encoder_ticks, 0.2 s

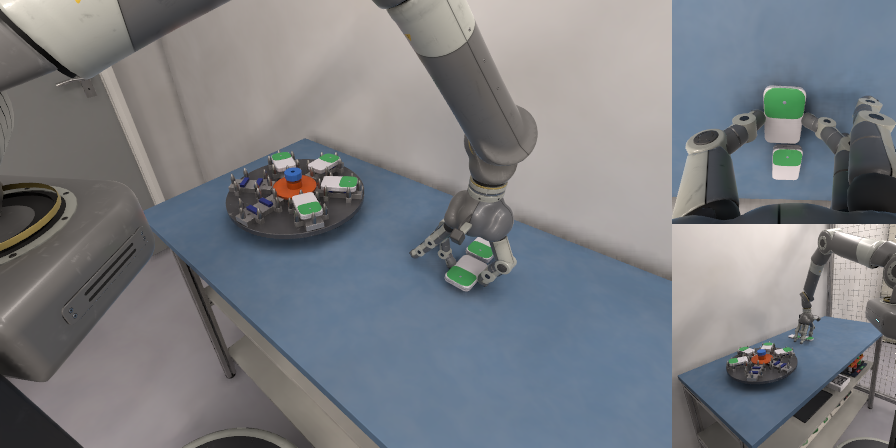R joints 50 64 -9 80 3 43 -132, 412 -523 32, 0 0 -100, 57 82 0, 48, tips 0 -38 176, 30 103 173, 0 34 178, -30 95 176. Torso joints 940. Base. Camera -147 -376 556, 78 16 -61, 17 -98 -5
2616,2779,1942,2954,2079,2542,547,48,0,-38,176,30,103,173,0,34,178,-30,95,176,940,0,0,2048

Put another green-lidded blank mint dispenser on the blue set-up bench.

2617,2787,1946,2954,2083,2527,551,34,0,-26,173,30,108,170,0,15,173,-30,95,176,940,0,0,2048
